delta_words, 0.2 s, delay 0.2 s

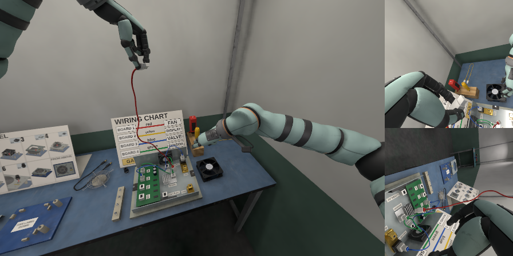R 36 336 369, -15 83 54, -96 0 -27, 33, tips 13 8 104, 12 71 106, 6 37 62. L -127 48 346, 8 99 -11, -44 -6 -90, 4, tips 17 -28 104, 16 -50 106, 5 -38 53. Base. Camera 642, 0 57 82, 100 0 0

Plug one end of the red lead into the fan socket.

R right 0 open 1t499500500i500500500m500499499 L right 42 up 63 away 27 tipaway 4 ccw 7 tipleft 1 close 4t501482493i501520491m500500500 B500500500
